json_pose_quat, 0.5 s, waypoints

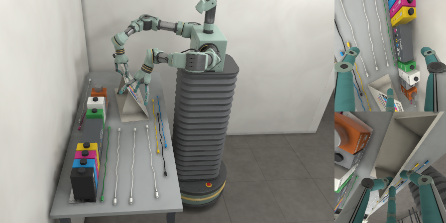R 559 -74 239, -11 11 -99, -99 -9 10, 26, tips 0 0 141, 25 19 147, -24 19 147. L 484 369 341, 42 18 -89, 82 34 46, 142, tips 0 82 147, 71 -41 147, -71 -41 147. Base. Camera 468 1762 1181, -10 -82 -56, -99 9 4
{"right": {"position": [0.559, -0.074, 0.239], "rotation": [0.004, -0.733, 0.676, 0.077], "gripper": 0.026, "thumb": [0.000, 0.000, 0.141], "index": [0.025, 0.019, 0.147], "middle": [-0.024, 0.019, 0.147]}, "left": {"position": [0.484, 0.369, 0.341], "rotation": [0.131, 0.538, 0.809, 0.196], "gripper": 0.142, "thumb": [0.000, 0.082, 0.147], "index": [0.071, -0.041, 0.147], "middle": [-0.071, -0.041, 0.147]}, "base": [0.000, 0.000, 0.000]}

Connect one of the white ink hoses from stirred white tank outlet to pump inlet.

{"right": {"position": [0.543, -0.077, 0.245], "rotation": [0.011, -0.732, 0.677, 0.072], "gripper": 0.021, "thumb": [0.000, 0.020, 0.128], "index": [0.018, -0.003, 0.140], "middle": [-0.017, -0.002, 0.140]}, "left": {"position": [0.484, 0.368, 0.342], "rotation": [0.132, 0.537, 0.810, 0.196]}}
